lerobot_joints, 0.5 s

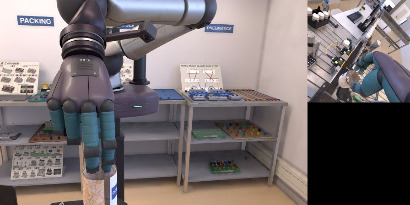R joints -42 64 -90 103 98 65 -65, 585 -81 319, 0 0 -100, 100 -7 0, 30, tips 15 22 124, 24 67 126, 6 67 125, -10 42 56, -22 42 51. Torso joints 832. Base. Camera 882 -106 472, -91 32 -25, 32 95 3
{"j1.pos": -42.4, "j2.pos": 63.8, "j3.pos": -90.2, "j4.pos": 103.4, "j5.pos": 97.8, "j6.pos": 65.2, "j7.pos": -65.0, "grip.pos": 31, "thumb_x.pos": 14.8, "thumb_y.pos": 21.7, "thumb_z.pos": 124.2, "index_x.pos": 24.3, "index_y.pos": 67.4, "index_z.pos": 125.6, "middle_x.pos": 6.3, "middle_y.pos": 66.5, "middle_z.pos": 125.1, "ring_x.pos": -10.5, "ring_y.pos": 42.4, "ring_z.pos": 56.1, "little_x.pos": -22.0, "little_y.pos": 41.8, "little_z.pos": 51.1, "t1.pos": 831.7, "forward.pos": 0.0, "left.pos": 0.0, "turn_left.pos": 0.0}

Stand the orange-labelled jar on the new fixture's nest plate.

{"j1.pos": -55.2, "j2.pos": 58.6, "j3.pos": -99.0, "j4.pos": 123.6, "j5.pos": 95.6, "j6.pos": 69.0, "j7.pos": -78.1, "grip.pos": 16, "thumb_x.pos": 16.8, "thumb_y.pos": 39.7, "thumb_z.pos": 120.1, "index_x.pos": 23.1, "index_y.pos": 57.5, "index_z.pos": 123.5, "middle_x.pos": 6.1, "middle_y.pos": 59.7, "middle_z.pos": 122.9, "ring_x.pos": -10.7, "ring_y.pos": 42.4, "ring_z.pos": 55.8, "little_x.pos": -21.6, "little_y.pos": 41.8, "little_z.pos": 51.2, "t1.pos": 831.1, "forward.pos": 0.0, "left.pos": 0.0, "turn_left.pos": 0.0}
